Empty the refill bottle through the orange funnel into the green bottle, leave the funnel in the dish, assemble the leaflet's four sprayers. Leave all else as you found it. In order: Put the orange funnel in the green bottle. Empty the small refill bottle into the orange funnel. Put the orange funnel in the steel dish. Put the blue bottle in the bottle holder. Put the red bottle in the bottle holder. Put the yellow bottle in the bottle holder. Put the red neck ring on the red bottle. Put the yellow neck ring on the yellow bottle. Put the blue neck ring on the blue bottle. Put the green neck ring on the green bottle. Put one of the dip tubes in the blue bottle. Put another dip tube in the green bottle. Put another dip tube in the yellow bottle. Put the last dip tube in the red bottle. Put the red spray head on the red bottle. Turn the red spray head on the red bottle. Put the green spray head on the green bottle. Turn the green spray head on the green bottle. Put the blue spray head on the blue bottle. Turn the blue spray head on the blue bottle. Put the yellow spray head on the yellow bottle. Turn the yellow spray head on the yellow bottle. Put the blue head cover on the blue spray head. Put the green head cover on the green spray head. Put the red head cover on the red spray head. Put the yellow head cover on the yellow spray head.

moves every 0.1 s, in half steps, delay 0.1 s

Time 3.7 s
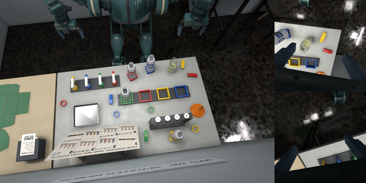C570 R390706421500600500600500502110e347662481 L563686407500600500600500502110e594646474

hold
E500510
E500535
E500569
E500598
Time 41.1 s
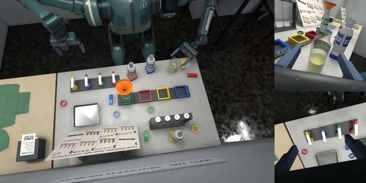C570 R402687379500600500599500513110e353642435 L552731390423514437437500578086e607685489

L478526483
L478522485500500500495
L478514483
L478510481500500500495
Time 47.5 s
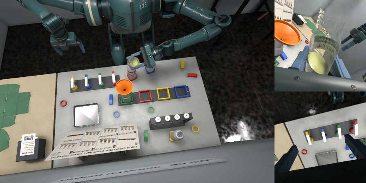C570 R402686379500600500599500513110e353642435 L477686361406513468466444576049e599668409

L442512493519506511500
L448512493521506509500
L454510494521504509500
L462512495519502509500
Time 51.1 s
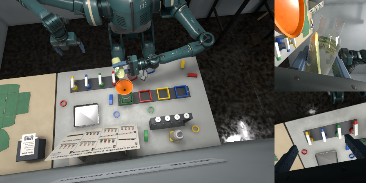C570 R402687379500600500599500513110e353642435 L459692356402504480491403523049e582686395

hold
L500498500502500500500
L500498500502500500500
hold
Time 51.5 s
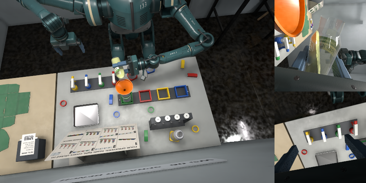C570 R402687379500600500599500513110e353642435 L459692356402504480492403522049e582687395

L500500498502500500500
L500500498
L500500500502500502500
L500500500502500502500
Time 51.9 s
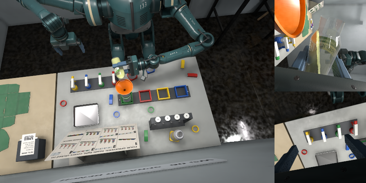C570 R402687379500600500599500513110e353642435 L459692355402504480492403521049e582686394

L500500500502500500500
L500498500502500500500
L500498500502500500500
L500498500502500500500
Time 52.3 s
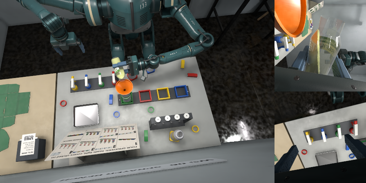C570 R402687379500600500599500513110e353642435 L459692356402503480493402520049e582687395

L500498500502500500500
hold
L500500500502500502500
hold
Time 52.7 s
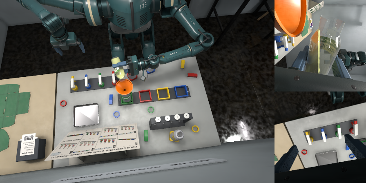C570 R402687379500600500599500513110e353642435 L459692355402503480493402519049e582687395

L500500500502500500500
L500498500502500500500
hold
L500500500502500500500
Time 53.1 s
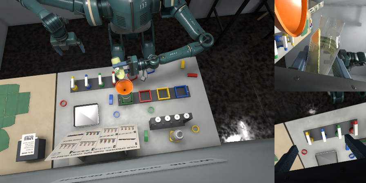C570 R402687379500600500599500513110e353642435 L459692355402503480494402517049e582687395

L500500500504500501500
hold
L500498498
L500498498502500500500
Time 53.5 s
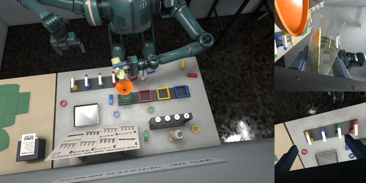C570 R402687379500600500599500513110e353642435 L459692355402503480494401515049e582687395

L500498500
L500500502502500502500
hold
L502498500502500500500
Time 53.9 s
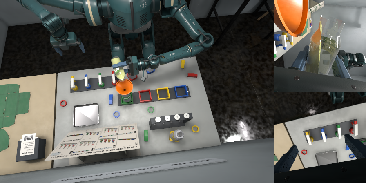C570 R402687379500600500599500513110e353642435 L459692355402502480495401514049e582687395

L502498500502500500500
L500498500502500500500
hold
L500498500502500500500
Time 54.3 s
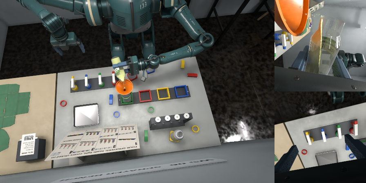C570 R402687379500600500599500513110e353642435 L459691355402502480495401513049e582687395

hold
L500498500502500502500
hold
L500498500502500500500
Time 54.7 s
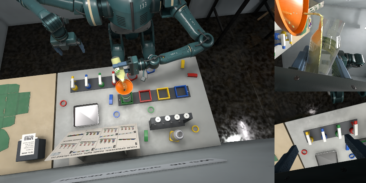C570 R402687379500600500599500513110e353642435 L459691355402502480496401512049e582687395

L500498500502500500500
L500500500502500500500
L500500500502500500500
L500498500502500500500
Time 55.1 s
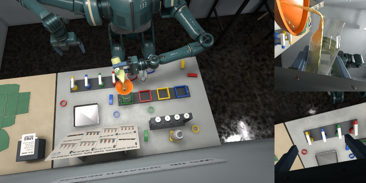C570 R402687379500600500599500513110e353642435 L459691355402502480496401511049e582687395

L500498500502500500500
L500498500502500500500
L500500500502500502500
hold
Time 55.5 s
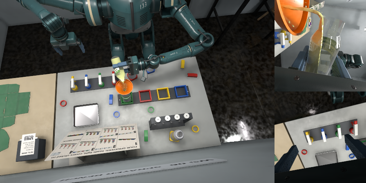C570 R402687379500600500599500513110e353642435 L459691355402502480496401509049e582687395

hold
hold
hold
hold
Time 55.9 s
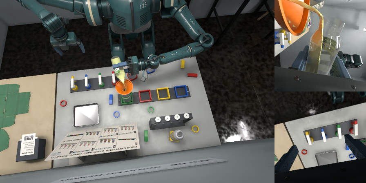C570 R402687379500600500599500513110e353642435 L459691355402501480497400509049e582688395

hold
hold
hold
hold
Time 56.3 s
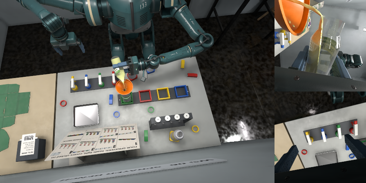C570 R402687379500600500599500513110e353642435 L459691355402501480497400509049e582688395

hold
hold
hold
hold
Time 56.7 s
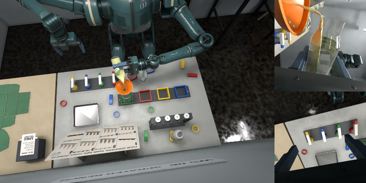C570 R402687379500600500599500513110e353642435 L459691355402501480497400509049e582688395

hold
hold
hold
hold
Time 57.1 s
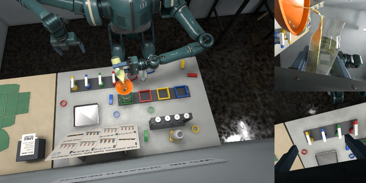C570 R402687379500600500599500513110e353642435 L459691355402501480497400509049e582688395

hold
hold
hold
hold
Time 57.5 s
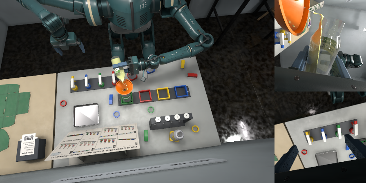C570 R402687379500600500599500513110e353642435 L459691355402501480497400509049e582688395

hold
hold
hold
hold
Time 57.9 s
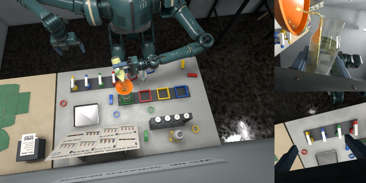C570 R402687379500600500599500513110e353642435 L459691355402501480497400509049e582688395

hold
hold
L500498500502500500500
hold
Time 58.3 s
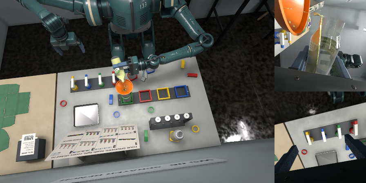C570 R402687379500600500599500513110e353642435 L459691355402501480497400509049e582688395

L500498500502500500500
L500498500502500500500
L500498500502500500500
L500500500502500500500
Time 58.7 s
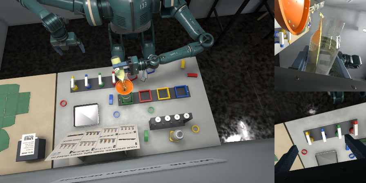C570 R402687379500600500599500513110e353642435 L459691355402501480497400507049e582687395

L500500500502500500500
L500500500502500500500
L500498500502500500500
hold
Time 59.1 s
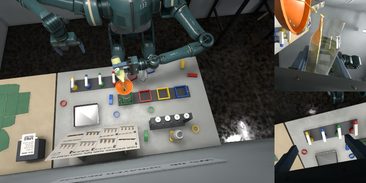C570 R402687379500600500599500513110e353642435 L459691355402501480497400506049e582687395

L500498500502500502500
hold
L500500500502500500500
L500498500502500500500
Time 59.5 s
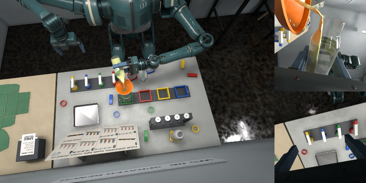C570 R402687379500600500599500513110e353642435 L459690355402501480498400505049e582688395

L500498500502500500500
L500498500502500500500
L500500500502500500500
L500500500502500500500
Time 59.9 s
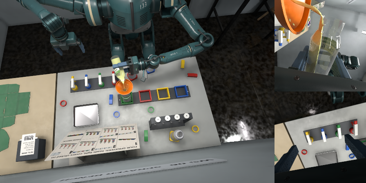C570 R402687379500600500599500513110e353642435 L459690355402501480498400503049e582687395

L500500498502500502500
L500498498502500502500
L500498500502500500500
L500498500502500500500
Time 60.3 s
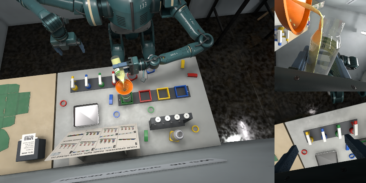C570 R402687379500600500599500513110e353642435 L459690355402500480499400502049e582688395

L500500500502500500500
L500500500502500500500
L500498500502500500500
hold
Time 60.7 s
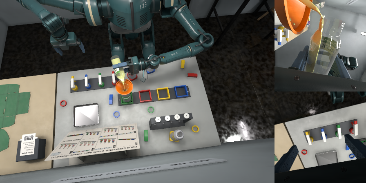C570 R402687379500600500599500513110e353642435 L459690355402501480499400500049e582687395

L502498500502500500500
hold
L500498498502500500500
L500498498502500502500
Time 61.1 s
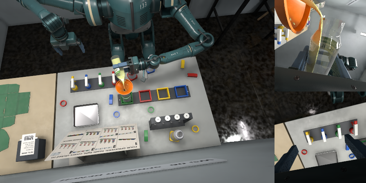C570 R402686379500600500599500513110e353642435 L459690355402501480500400499049e582687395

L500498500502500502500
L500500500502500500500
L500500500502500500500
L500500500502500500500
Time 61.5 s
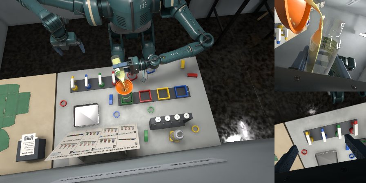C570 R402686379500600500599500513110e353642435 L459689355402500480500400498049e582687395

L500498500
L500498498502500500500
hold
L500500500502500500500
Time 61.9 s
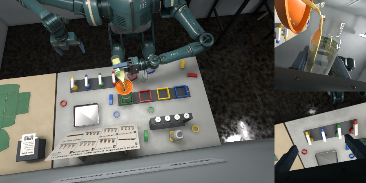C570 R402686379500600500599500513110e353642435 L459689354402500480501400496049e582687395

hold
L500498500502500502500
hold
L500500500502500500500
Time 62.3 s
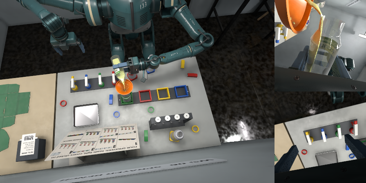C570 R402687379500600500599500513110e353642435 L459689355402499480502400495049e582687395

L500498500502500500500
hold
L500498498502500500500
hold
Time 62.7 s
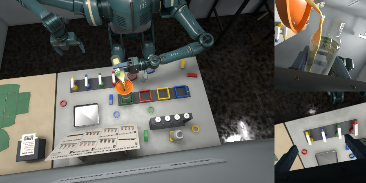C570 R402687379500600500599500513110e353642435 L459689354402499480502400494049e582687395

L500500500502500500500
L500500500
L500500500502500502500
L500498498
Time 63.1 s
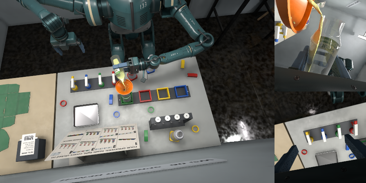C570 R402686379500600500599500513110e353642435 L459689354402500480502400493049e582687395

L500498500502500500500
L500498500502500500500
L500498500502500500500
L500498498502500500500
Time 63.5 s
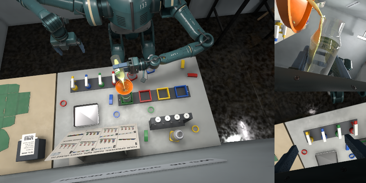C570 R402687379500600500599500513110e353642435 L459689354402499480503400491049e582687395

L500498498502500500500
hold
L500498500502500500500
hold
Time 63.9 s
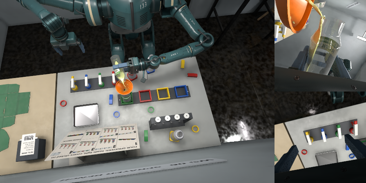C570 R402687379500600500599500513110e353642435 L459688354402499480503401490049e582687395

L500500500502500502500
hold
L502500498502500500500
L502498500502500500500
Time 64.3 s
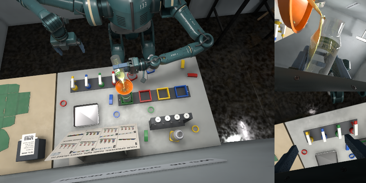C570 R402687379500600500599500513110e353642435 L459688354402498480504401489049e582688395

L500498500
L500498500502500500500
L500498498502500500500
L502498498502500500500
